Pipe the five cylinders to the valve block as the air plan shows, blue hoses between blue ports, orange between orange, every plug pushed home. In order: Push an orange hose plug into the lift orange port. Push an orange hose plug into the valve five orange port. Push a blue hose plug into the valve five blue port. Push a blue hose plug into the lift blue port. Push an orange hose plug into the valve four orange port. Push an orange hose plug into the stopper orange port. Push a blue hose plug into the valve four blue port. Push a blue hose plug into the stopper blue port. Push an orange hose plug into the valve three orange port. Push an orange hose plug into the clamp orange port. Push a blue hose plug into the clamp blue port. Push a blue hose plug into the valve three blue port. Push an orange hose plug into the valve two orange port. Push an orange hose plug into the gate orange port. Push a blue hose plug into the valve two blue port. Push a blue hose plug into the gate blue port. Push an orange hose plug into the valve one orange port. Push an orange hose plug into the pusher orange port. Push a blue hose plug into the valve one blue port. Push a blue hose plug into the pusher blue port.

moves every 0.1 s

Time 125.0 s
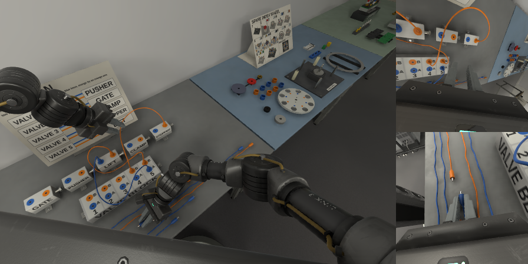C554 R448683281445571456438500578011e542612297 L430630349534586538572451548022e355552294

R498452506495509496500
R498445509490518491500
R496444512485527487500
R496449514481533486500
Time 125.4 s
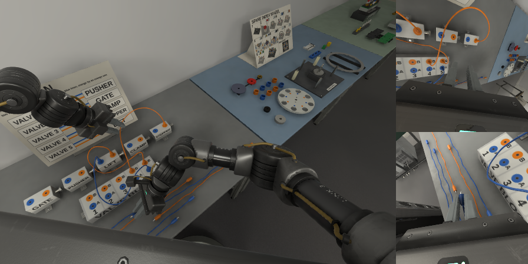C554 R448665285443572460457515589011e547608303 L430630349534586538572451548022e355552294

R495456515479537486500
R495462516478538486500
R494467517477538486500
R494470517476539487500
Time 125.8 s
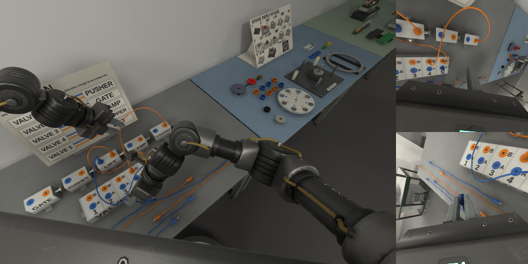C554 R445647292438573470517549585011e548606304 L430630349534586538572451548022e355552294

R494474518476539489500e497492505
R495477517476539490500e500487509
R495481518476539491500e500488508
R495485518475540492500e497495503
